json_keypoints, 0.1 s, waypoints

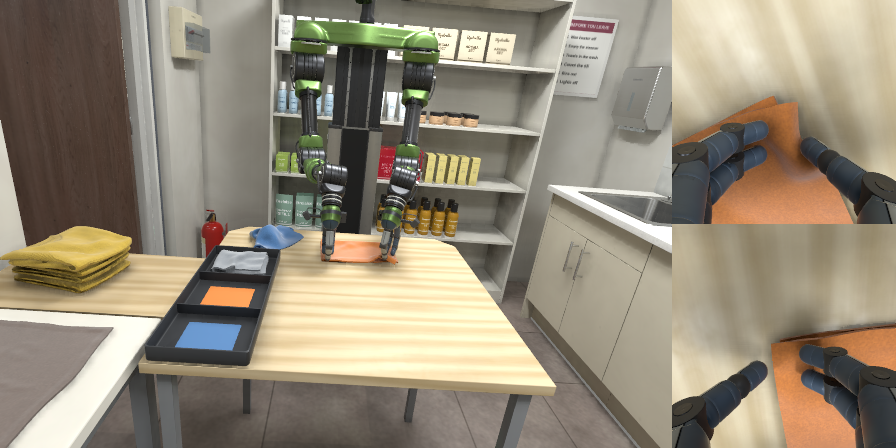R 654 -96 32, -1 0 -100, -100 -2 1, 27, tips 0 -22 145, 12 21 147, -12 21 147. L 628 91 34, -1 0 -100, 89 -45 -1, 26, tips 0 22 146, 12 -21 147, -12 -21 146. Base. Camera 1779 -117 534, -94 3 -34, 1 100 8
{"right": {"points": [654.2, -96.3, 152.4, 676.8, -96.1, 32.3, 630.2, -96.9, 32.6], "thumb": [0.0, -22.5, 145.4], "index": [11.5, 21.1, 146.6], "middle": [-11.5, 21.3, 146.9]}, "left": {"points": [628.5, 91.0, 153.6, 648.6, 81.0, 33.5, 607.2, 101.9, 33.8], "thumb": [0.0, 22.3, 145.6], "index": [11.5, -21.3, 146.6], "middle": [-11.5, -21.0, 146.4]}, "base": [0.0, 0.0, 0.000]}

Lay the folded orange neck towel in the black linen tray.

{"right": {"points": [665.7, -96.7, 156.4, 688.5, -96.2, 36.4, 642.5, -96.9, 36.5], "thumb": [0.0, -23.1, 145.7], "index": [11.5, 20.7, 146.5], "middle": [-11.5, 21.6, 147.0]}, "left": {"points": [641.1, 89.6, 158.5, 661.3, 79.6, 38.3, 620.1, 100.4, 38.6], "thumb": [0.0, 23.0, 145.8], "index": [11.5, -21.7, 146.9], "middle": [-11.5, -21.1, 146.2]}}
